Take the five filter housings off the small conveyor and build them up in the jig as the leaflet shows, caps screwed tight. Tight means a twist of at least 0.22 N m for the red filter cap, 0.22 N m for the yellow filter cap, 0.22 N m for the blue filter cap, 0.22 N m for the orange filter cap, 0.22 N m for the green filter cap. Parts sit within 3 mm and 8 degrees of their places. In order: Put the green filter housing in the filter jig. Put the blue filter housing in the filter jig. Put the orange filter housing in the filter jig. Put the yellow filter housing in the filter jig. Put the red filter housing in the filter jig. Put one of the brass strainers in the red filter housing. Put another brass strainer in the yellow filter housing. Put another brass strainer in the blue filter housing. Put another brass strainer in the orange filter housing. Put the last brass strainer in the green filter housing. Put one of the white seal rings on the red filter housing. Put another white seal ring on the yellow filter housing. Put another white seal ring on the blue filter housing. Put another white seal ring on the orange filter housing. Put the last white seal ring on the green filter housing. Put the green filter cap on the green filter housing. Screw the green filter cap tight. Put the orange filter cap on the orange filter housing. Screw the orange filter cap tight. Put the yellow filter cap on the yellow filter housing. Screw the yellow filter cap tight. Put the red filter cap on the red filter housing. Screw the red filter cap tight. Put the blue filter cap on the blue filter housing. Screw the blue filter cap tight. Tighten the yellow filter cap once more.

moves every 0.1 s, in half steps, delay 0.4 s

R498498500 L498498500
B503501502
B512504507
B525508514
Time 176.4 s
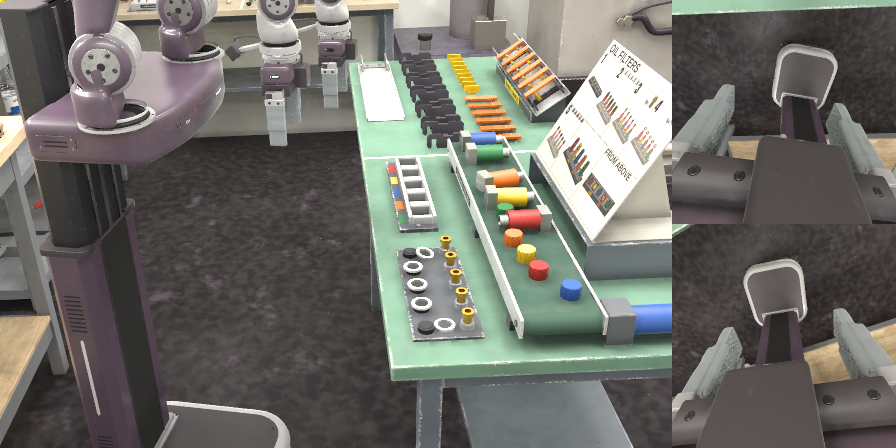C529 R471627570501600500482500402094e427516565 L490637642499600500482500402094e454522648

B537512520
B546516526
B554519530
B558521533
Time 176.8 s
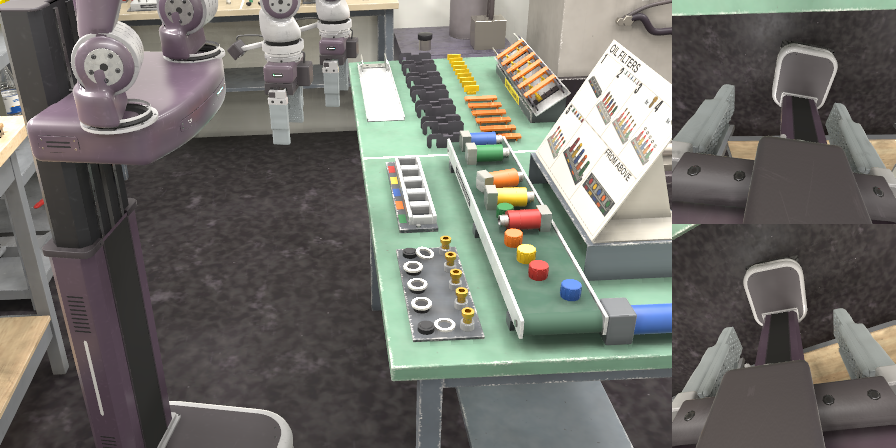C529 R475626572502600500484500401094e433516566 L493637644500600500484500401094e458522650

B560521534
B559520534
B555519532
B548517528
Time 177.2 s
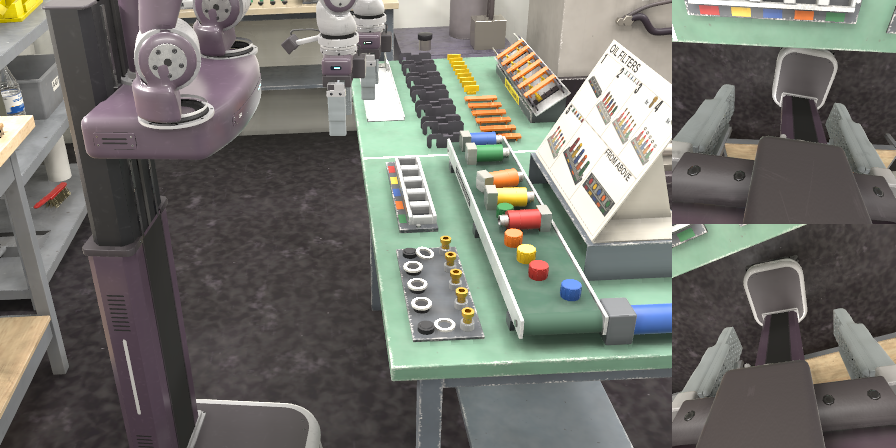C529 R503627583501600500493500400094e459516574 L515637657499600500493500400094e477522659

B540514522
B529510516
B517505510
hold
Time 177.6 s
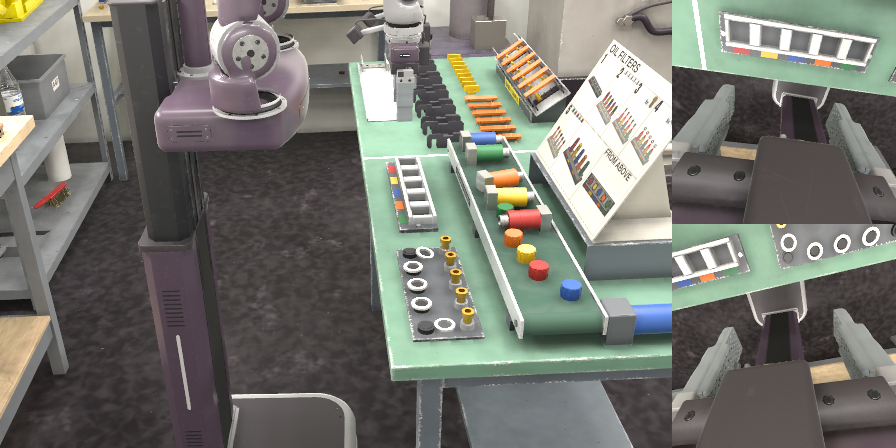C529 R529627598500600500502500400094e486516584 L534638673499600500502500400094e496521671

hold
hold
hold
hold
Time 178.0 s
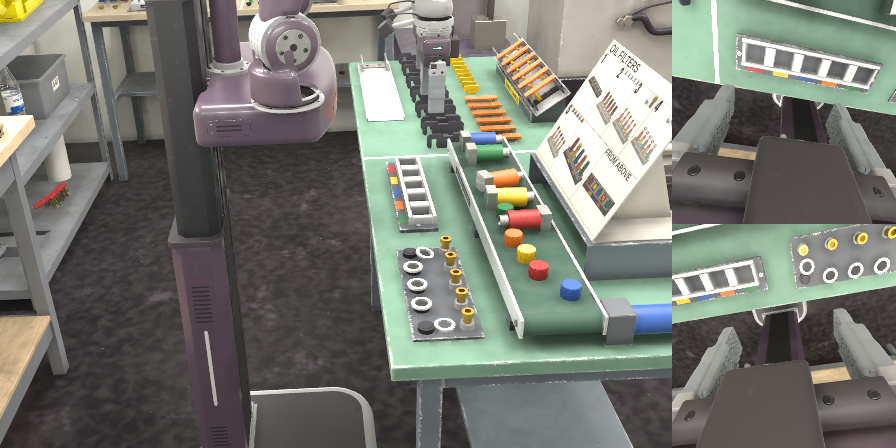C529 R538627604500600500505500400094e495515588 L541638679499600499505500400094e502521676

hold
hold
hold
hold
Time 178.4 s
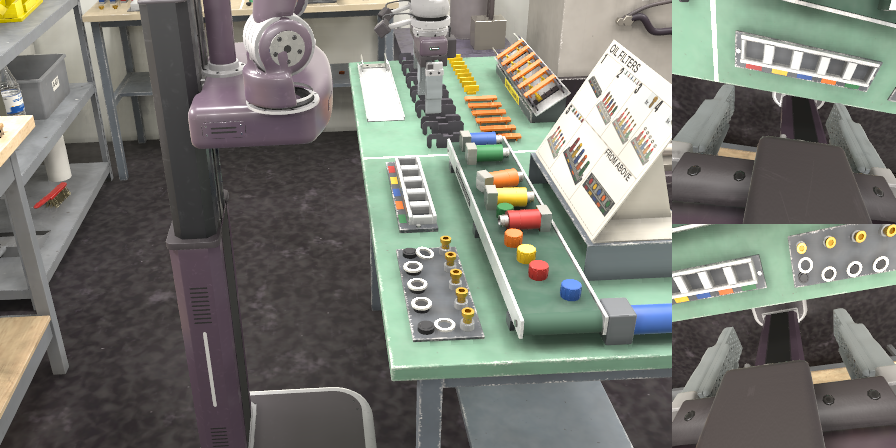C529 R537627603501600500505500400094e496516588 L540637678499600500505500400094e503522676

L516518498
L541540497500502500500
R502500500 L563562498
L575574498500504498500
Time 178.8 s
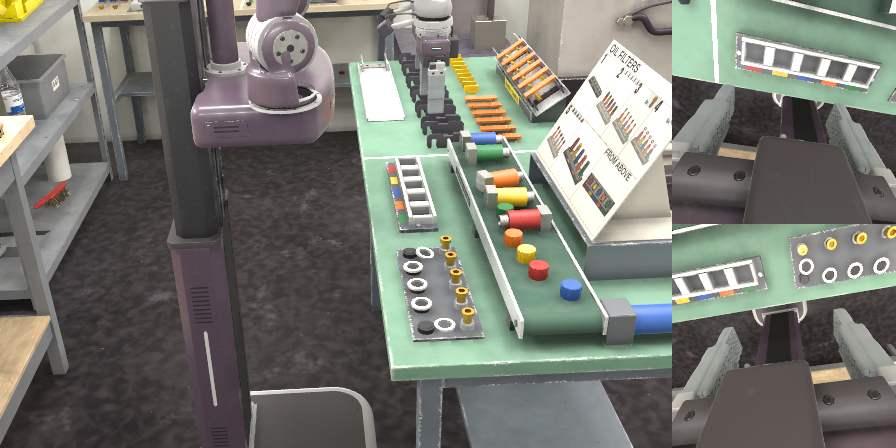C529 R537627603501600500505500400094e496516588 L540638678499600500505500400094e503522676

L581582495
L583582495
L581582495501502496500
L577578496501504496462
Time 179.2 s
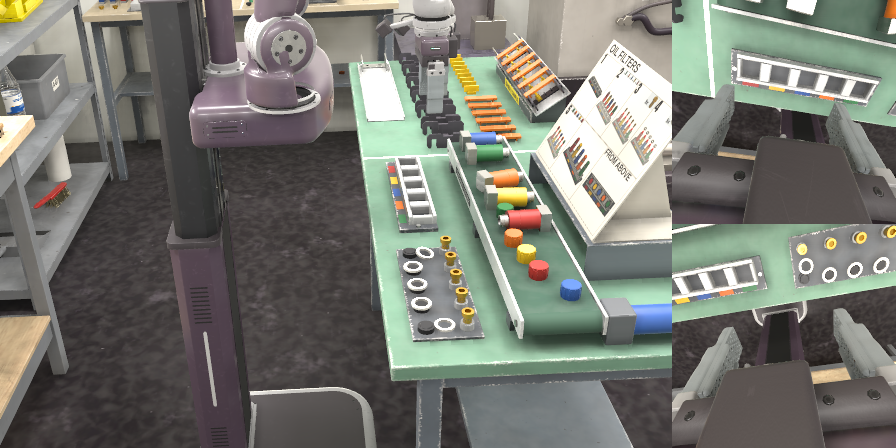C529 R538627603501600500505500400094e496516588 L552649678499600500504500400094e517532676

L565566497
L551550497
L529526498
hold
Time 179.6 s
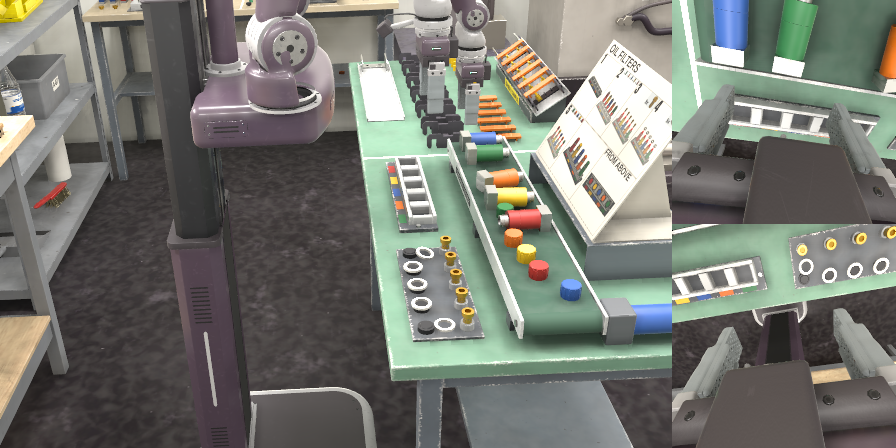C529 R538627603501600500505500400094e496516588 L569667677499600500502500400085e532551675

hold
hold
hold
L500500500
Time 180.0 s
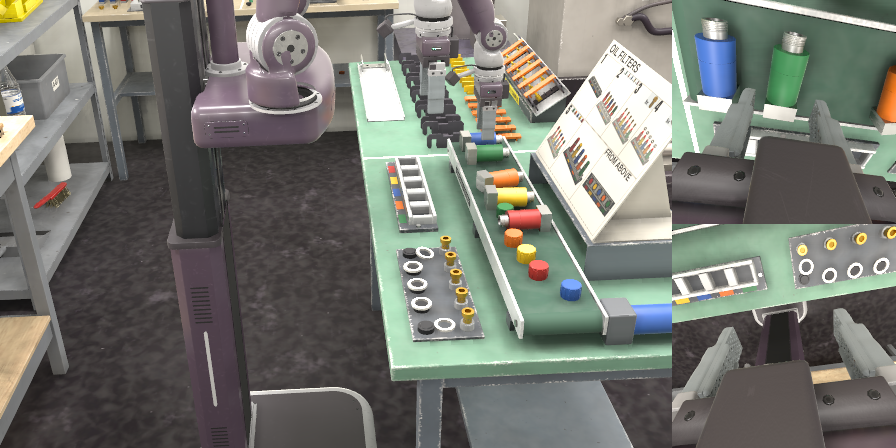C529 R538627603501600500505500400094e496516588 L576674676500600500501500400056e536559675

hold
hold
hold
hold
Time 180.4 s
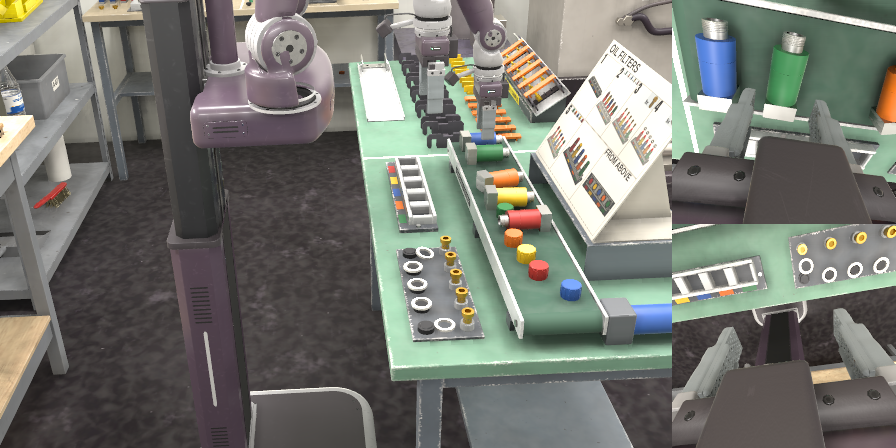C529 R538627603501600500505500400094e496516588 L576674676500600500501500400056e536559675

hold
L498496500
L496496499
hold
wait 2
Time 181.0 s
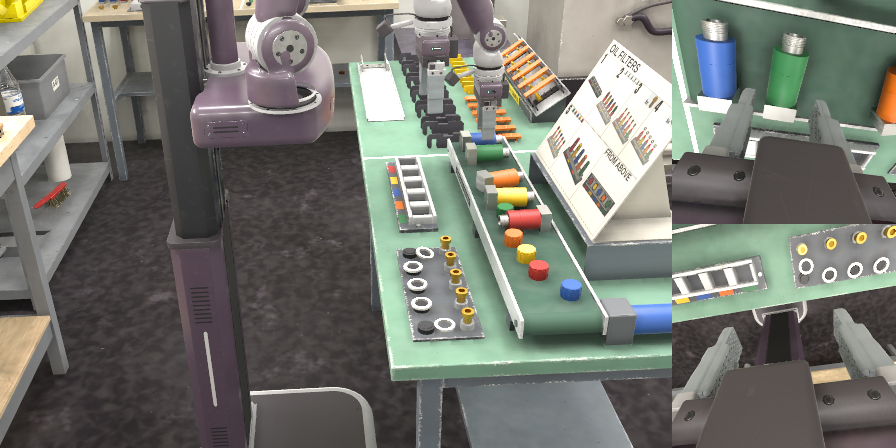C529 R538627603501600500505500400094e496516588 L576674676500600500501500400056e536559675

L500520498
L502542498500502500500
L502558498
L500560500
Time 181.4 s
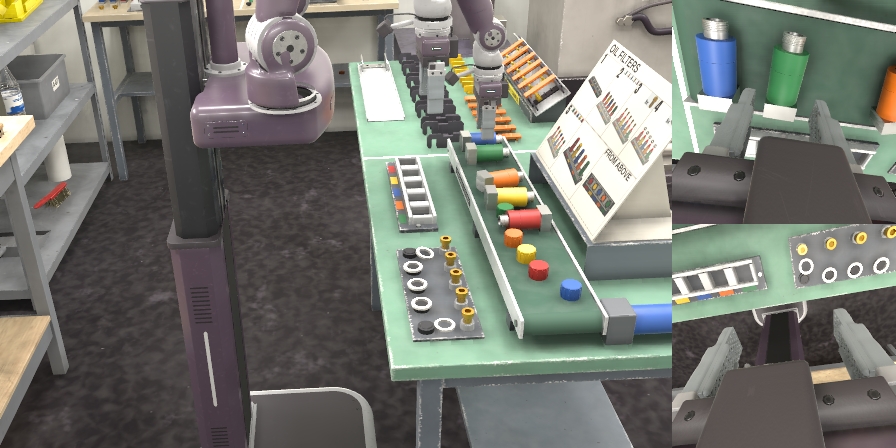C529 R538627603501600500505500400094e496516588 L576674676500600500501500400056e536559675

L498550500
L498534500
L498516500
L498504500
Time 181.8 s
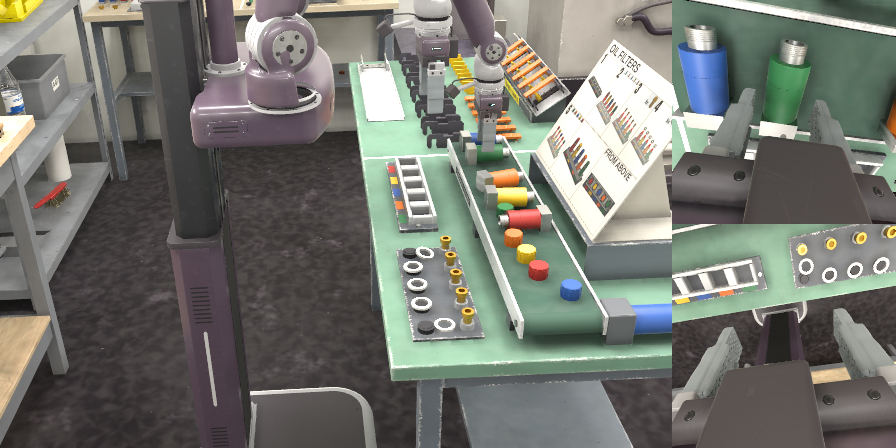C529 R538627603501600500505500400094e496516588 L577685676500600500500500400056e539569675

hold
hold
L498498500500500500460
L498498500500500500460
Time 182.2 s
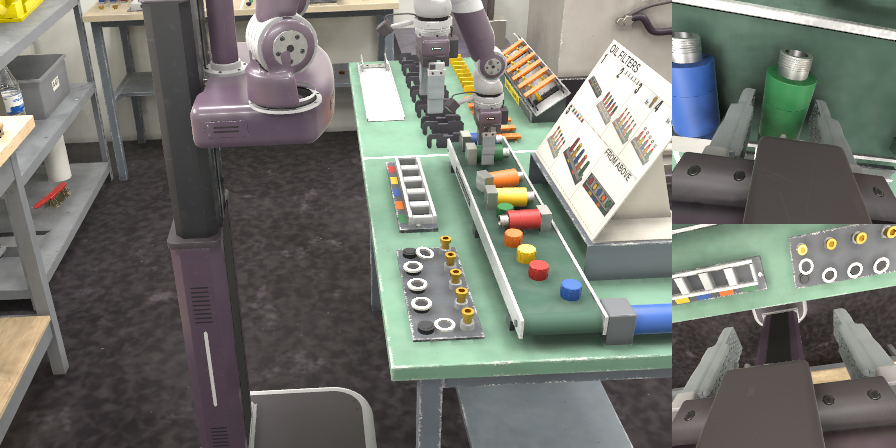C529 R538627603501600500505500400094e496516588 L577689676500600500500500400056e540573675

L498498500500500500461
hold
L498494500
L498478500
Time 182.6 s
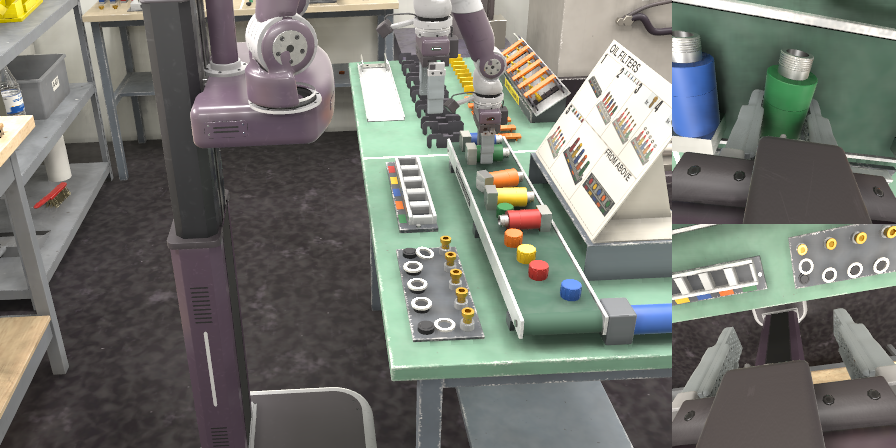C529 R538627603501600500505500400094e496516588 L577689676500600500500500400039e540573675

L500458500
L498440500
L496428497
L498432498
L498446500
L498470500
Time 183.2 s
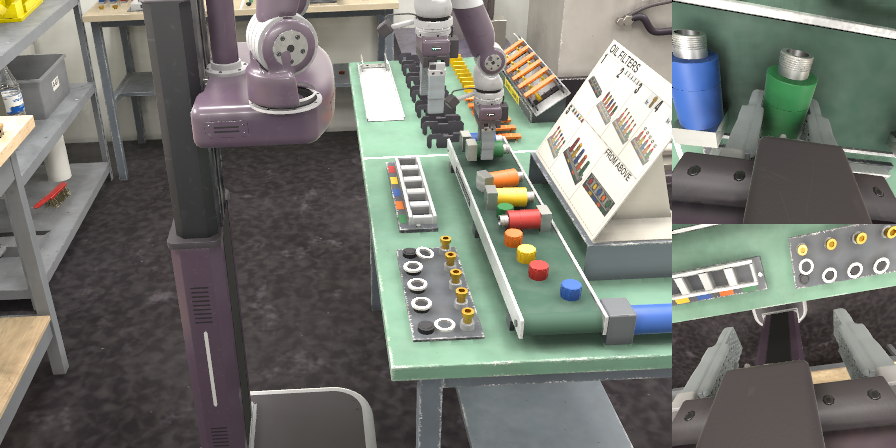C529 R538627603501600500505500400094e496516588 L577682676500600500500500400039e539566675

hold
hold
hold
R518496519500476500500 L496488483500504484500
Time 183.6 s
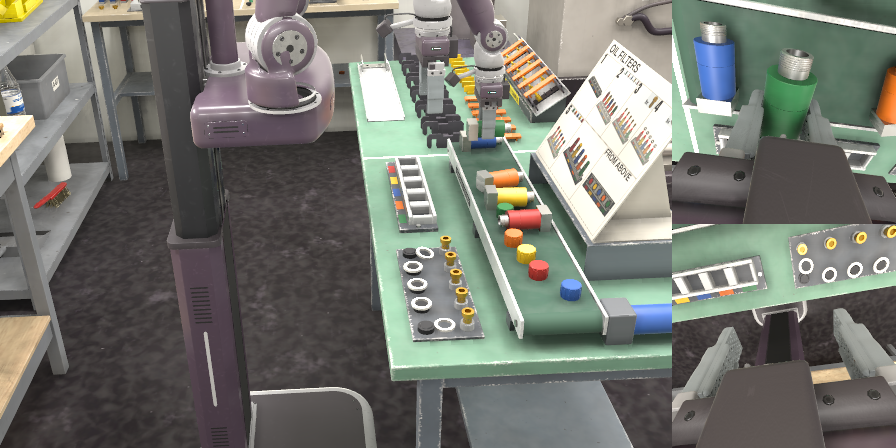C529 R538627603501600500505500400094e496516588 L577672676500600500500500400039e536558675

R541494538500450500500 L497478465501508464500
R565492559500426500500 L497468447499512447500
R577492571502410500500 L495460435498516439500
R586492580502404500500 L494456428495518433500
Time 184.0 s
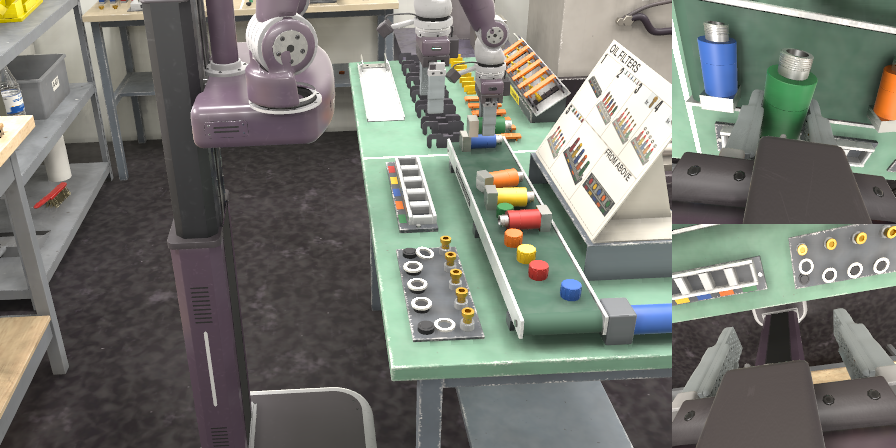C529 R538627604501600500507500400094e497516589 L577672676501600500500500400039e535557674

R584492578502406500462 L492454422491518430500
R572492566502420498500 L490452422487518432500
R554494552502440498500 L488450422487518432500
R528496528502468498500 L486450421485518431500
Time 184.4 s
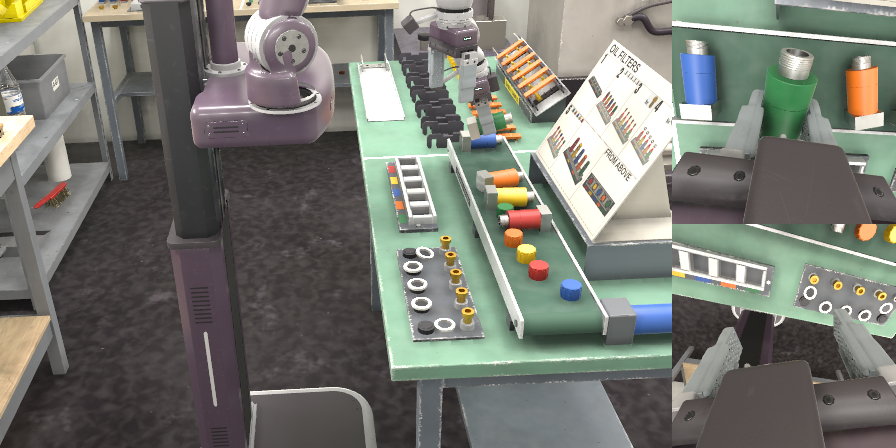C529 R553625617499600500559500420094e508522597 L577666665540592498491502400039e527548667

R509498509500488498500 L484448421483520431500
L482448421479520431500
L480450425477520434500
L480456439479518445500
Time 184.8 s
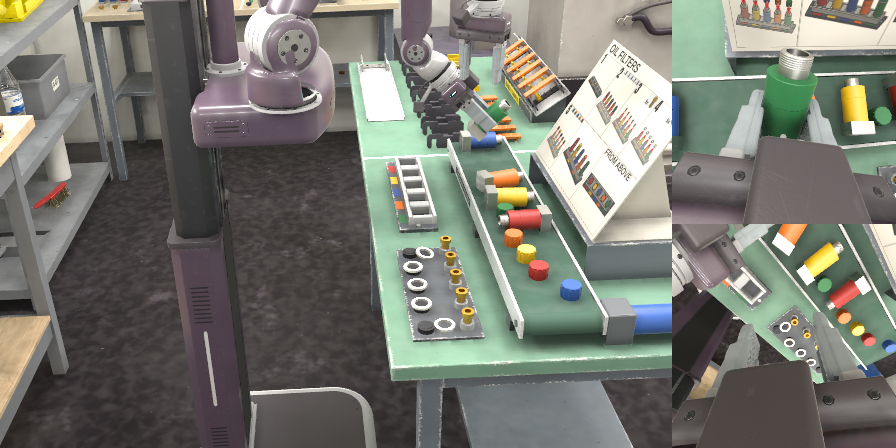C529 R566624630499600500592501460056e516529603 L575656649578561484479501402039e523554659

L484466453484514457500
R498498500 L489480474489508474500
hold
hold
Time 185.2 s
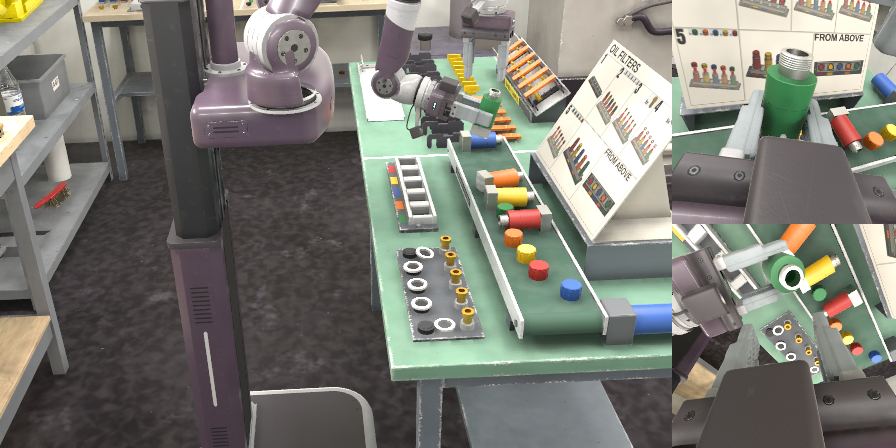C529 R567624630500600500592500462056e516529603 L572646634593516466466500406039e523570650

L498498500
hold
hold
hold
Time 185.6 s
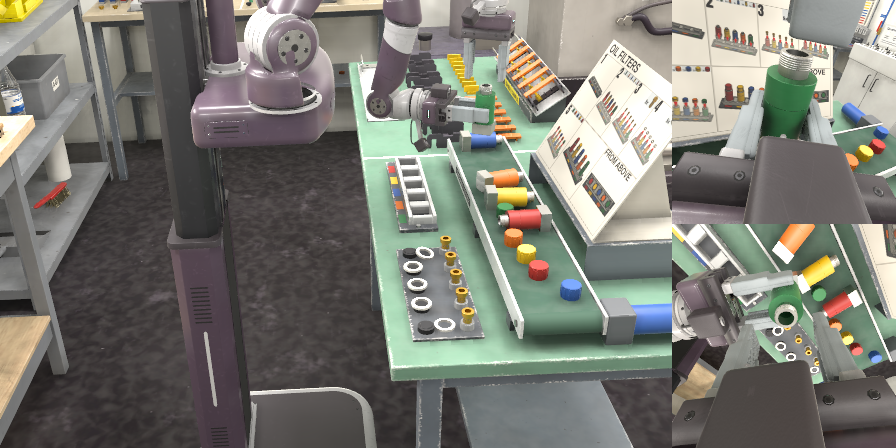C529 R567624630500600500592500462056e516529603 L570643629592500461461500408039e523575649

R496496499
hold
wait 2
R502516500
R504536503
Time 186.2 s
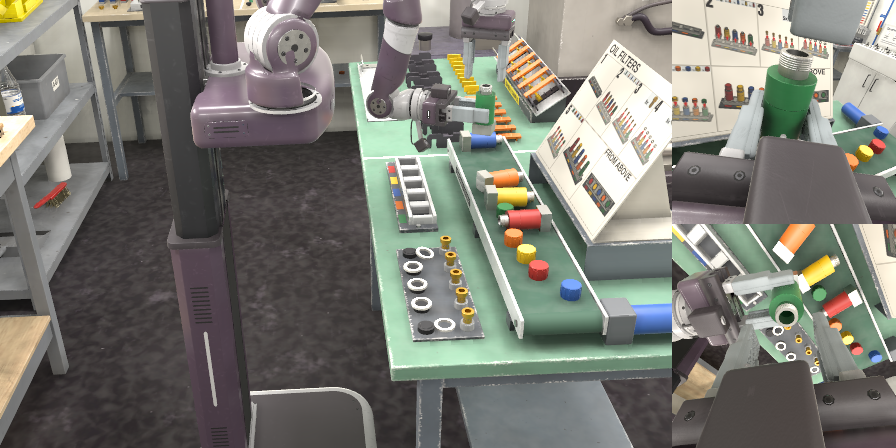C529 R567624630500600500592500462056e515529603 L571643629592500461461500408039e523575649

R502552502
R500554502502500498500
R498544500
R496530497
hold
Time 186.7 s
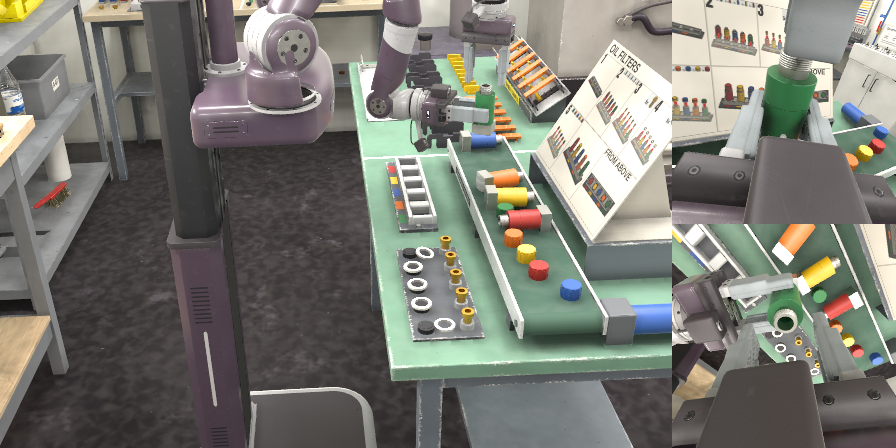C529 R568629630499600500592500462056e518532605 L570643629592500461461500408039e523575649

R496502499500500500460
R498498500500500500460
R498498500500500500460
R498498500500500500490
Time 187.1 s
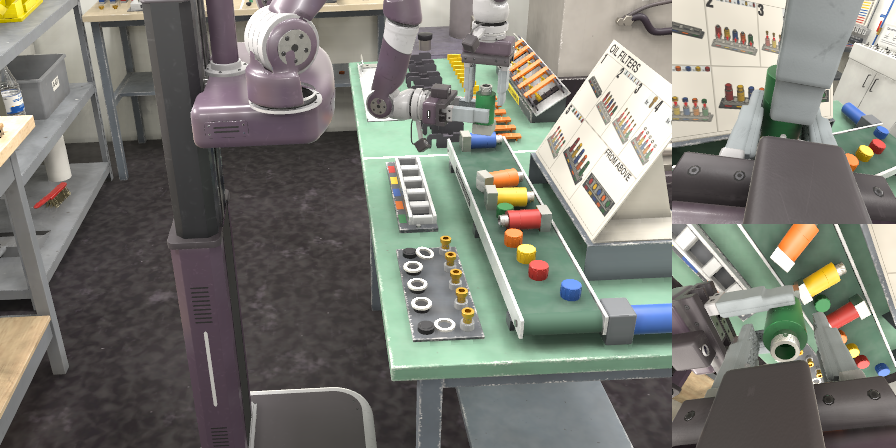C529 R568638630500600500592500462056e521535606 L571643629592500461461500408039e523575649

R496498499500500500490 L498498500500500500517
R496498499500500500490
hold
hold
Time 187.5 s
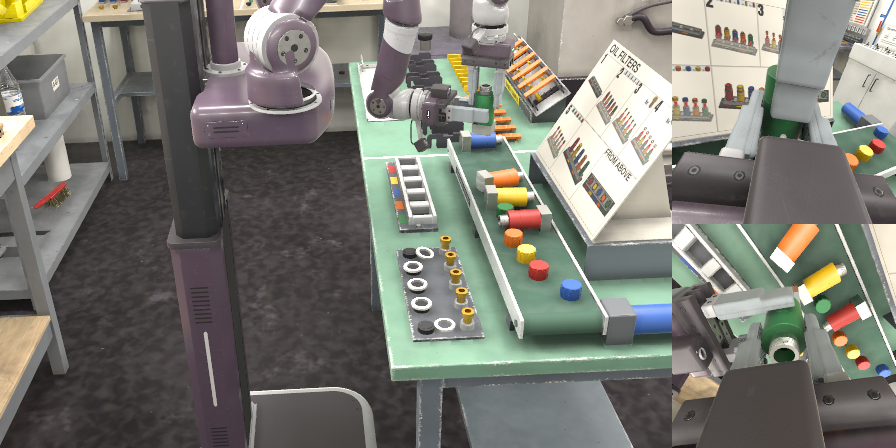C529 R568638630500600500592500462040e521535606 L570643629592500461461500408039e523575649

L494498501
L477500507503500506500
L455504518508498517500
L441506536512496528500
R494500501500504498500e500502500 L436506558515492538500e493436523
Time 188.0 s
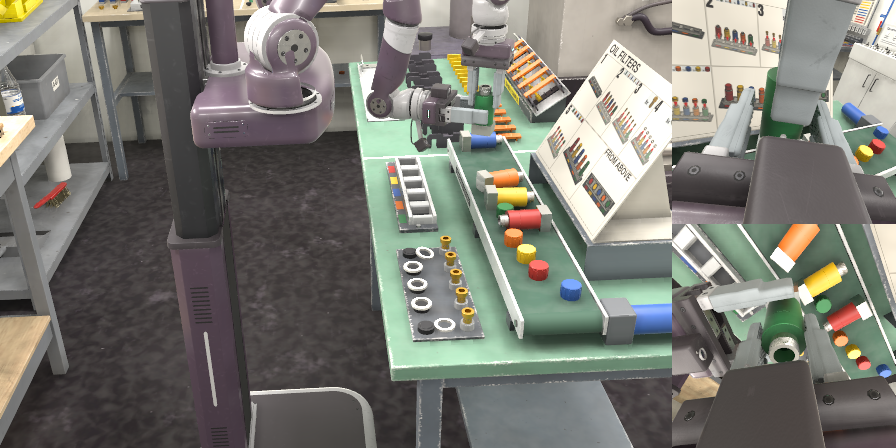C529 R568638630500600500592500462040e521536606 L570643629592500461461500408056e523575649

R478516499500522498500e495502503 L448506584516482549500
R456536498498544500500 L463506606517472555500
R434560495498566500500 L473508622516466561500
R420574495500580500500 L474506630513462566500
